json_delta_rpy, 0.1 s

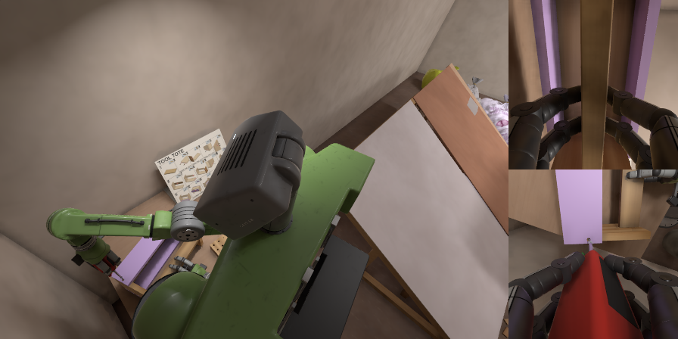R 508 220 329, -4 4 -100, -98 -18 3, 17, tips 23 -15 144, 18 18 146, -18 15 145, -18 -17 145. L 436 51 84, 98 18 0, 0 0 100, 11, tips 19 13 146, 18 -13 145, -18 -13 146, -18 14 146. Base. Camera -54 210 1158, 36 -57 -74, -82 -56 3

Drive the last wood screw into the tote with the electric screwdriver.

{"right": {"grip": 0.02}, "left": {"grip": 0.00}}
